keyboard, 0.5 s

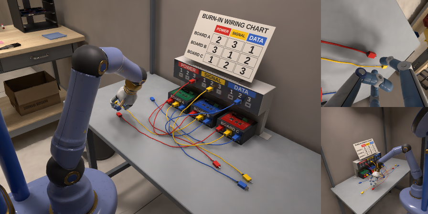R -169 652 1036, -36 84 40, -57 -54 62, 33, tips 0 28 102, 20 11 146, -20 12 146. Base. Camera 1569, 1 53 85, 100 -3 0

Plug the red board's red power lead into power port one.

> a1 f36 s1 e4 x1
